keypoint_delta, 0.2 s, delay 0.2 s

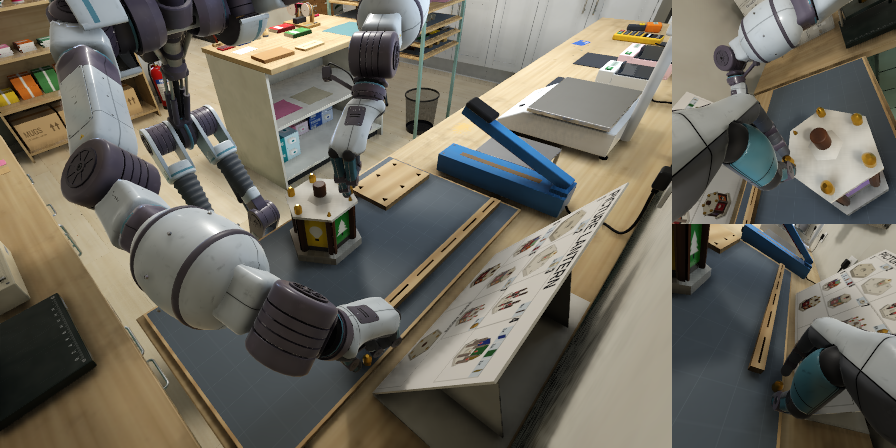R 16 571 315, 2 100 1, 84 -2 54, 16, tips 22 33 154, 23 83 155, 8 54 93. L -1 435 615, -1 100 -3, 32 3 95, 2, tips 23 -41 153, 24 -72 155, 9 -56 79. Base. Camera 610, -4 66 75, 100 7 0

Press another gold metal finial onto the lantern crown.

R500500500t500500500i500500500m500500500 L500506499498501495501501504t501488497i502511496m500500501 B500500500
